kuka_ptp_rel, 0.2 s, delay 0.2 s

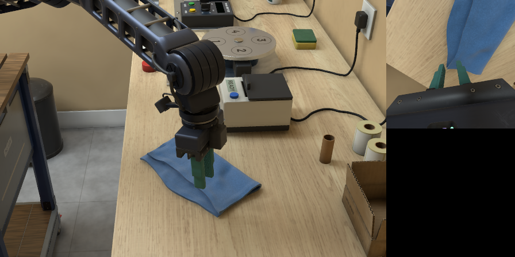R joints 121 66 -38 40 36 76 -27, -560 -821 972, -7 -6 -100, 88 -47 -3, 28. Camera -1291 -765 1574, 83 -4 -56, -5 -100 -1

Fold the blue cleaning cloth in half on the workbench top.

PTP_REL {A1 -3.21, A2 -2.75, A3 -1.62, A4 7.04, A5 0.43, A6 -1.96, A7 5.28}
